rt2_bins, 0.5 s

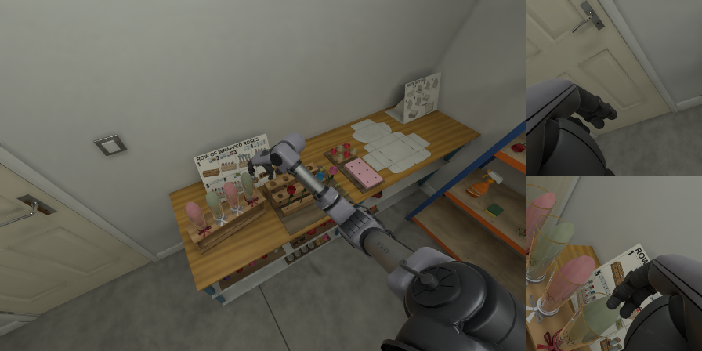R 562 -435 365, 2 -2 -100, 94 33 1, 61, tips 15 9 124, 24 84 126, 5 85 125, -11 40 66, -27 38 60. L 476 359 333, 0 0 -100, -100 0 0, 96, tips 15 12 123, 26 -105 124, 5 -106 125, -16 -106 122, -40 -102 103. Base. Head -48 52. Camera 210 -56 1024, 41 -46 -79, -74 -67 0

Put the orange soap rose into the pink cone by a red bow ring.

0 77 61 119 130 128 178 94 128 128 128 128 128 128 128 128 128 128 128 128 128 128 128 128 128 128 128 128 128 0 128 128 128 128 128 128 128 128 128 128 128 128 128 128 128 128 128 128 128 128
